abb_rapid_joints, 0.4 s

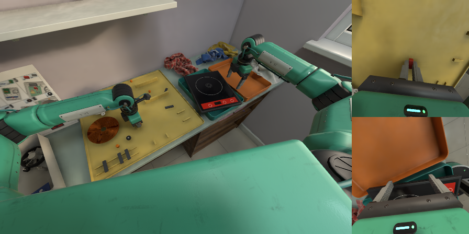R joints 68 61 -65 86 -101 94 108, 619 -470 885, 0 0 -100, -100 -7 0, 100. L joints 72 38 -86 119 -106 91 11, 464 119 827, 0 1 -100, -94 -34 0, 11. Torso joints 580. Base. Camera 124 -15 1358, 54 -11 -83, -20 -98 0
T_ROB_R: MoveAbsJ [67.8,61.3,-64.9,86.5,-100.7,94.4,108.4], vmax, fine, tool0;
T_ROB_R: g_MoveTo 100.0;
T_ROB_L: MoveAbsJ [71.8,37.9,-86.1,119.2,-106.3,90.9,10.5], vmax, fine, tool0;
T_ROB_L: g_MoveTo 10.7;
Set_torso [580.0];
Set_base [0.0,0.0,0.0];

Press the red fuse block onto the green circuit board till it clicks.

T_ROB_R: MoveAbsJ [67.8,61.3,-64.9,86.5,-100.7,94.4,108.5], vmax, fine, tool0;
T_ROB_L: MoveAbsJ [75.3,39.8,-82.8,121.9,-101.0,94.3,10.8], vmax, fine, tool0;
T_ROB_L: g_MoveTo 0.0;
Set_base [-0.1,0.1,0.0];
